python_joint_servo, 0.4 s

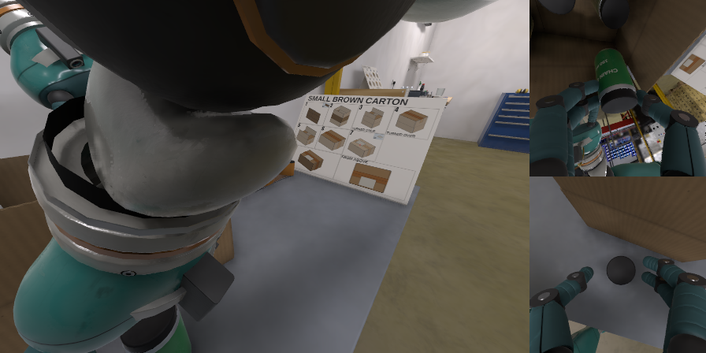R joints 97 28 -94 124 52 -56 156, 297 111 899, 21 44 -87, 90 -44 -1, 65, tips 0 -42 145, 12 41 147, -12 40 146. L joints 63 68 -48 106 -68 70 5, 431 145 996, -5 -61 -79, 77 -53 36, 43, tips 0 30 145, 12 -31 147, -12 -29 147. Torso joints 485. Base. Head 0 26. Camera 200 0 1072, 90 0 -44, 0 -100 0
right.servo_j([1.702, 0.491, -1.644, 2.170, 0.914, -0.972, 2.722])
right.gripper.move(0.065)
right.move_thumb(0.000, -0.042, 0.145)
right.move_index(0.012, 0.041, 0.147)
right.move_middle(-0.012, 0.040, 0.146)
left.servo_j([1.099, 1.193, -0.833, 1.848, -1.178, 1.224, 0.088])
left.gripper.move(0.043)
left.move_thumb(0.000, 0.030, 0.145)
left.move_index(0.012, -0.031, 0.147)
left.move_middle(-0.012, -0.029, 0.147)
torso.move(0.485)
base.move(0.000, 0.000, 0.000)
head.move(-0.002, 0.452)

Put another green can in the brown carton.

right.servo_j([1.563, 0.464, -1.635, 2.130, 0.820, -1.015, 2.672])
right.gripper.move(0.066)
right.move_middle(-0.012, 0.041, 0.147)
left.servo_j([1.002, 1.131, -0.897, 1.821, -1.276, 1.128, 0.029])
left.gripper.move(0.029)
left.move_thumb(0.000, 0.013, 0.141)
left.move_index(0.012, -0.016, 0.143)
left.move_middle(-0.012, -0.018, 0.144)
